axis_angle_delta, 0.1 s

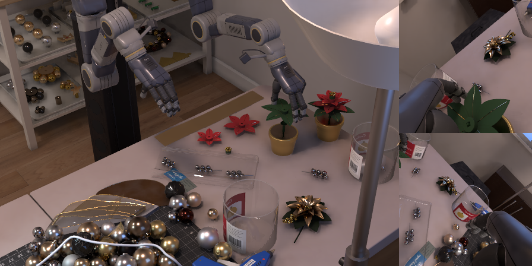R 375 -258 271, 0 0 -100, 100 0 0, 96, tips 15 -12 123, 21 106 124, 4 106 125, -13 107 122, -28 104 102. L 582 59 150, 2 -1 -100, -97 25 -2, 87, tips 15 5 125, 24 -97 126, 6 -98 125, -10 -43 56, -22 -42 51. Base. Camera 1375 -1289 1234, -51 61 -60, 78 62 -3

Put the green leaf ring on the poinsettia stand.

right position: 0.0 0.0 0.0; rotation: -0.34 -0.94 0.03 0.1
left position: 0.0 0.0 -0.1; rotation: -0.04 0.05 -1.00 0.6; gripper: 7.2; thumb: 0.0 -1.4 0.1; index: 0.1 0.6 0.1; middle: -0.1 0.7 0.0; ring: 0.0 0.0 0.0; little: 0.0 0.0 0.0
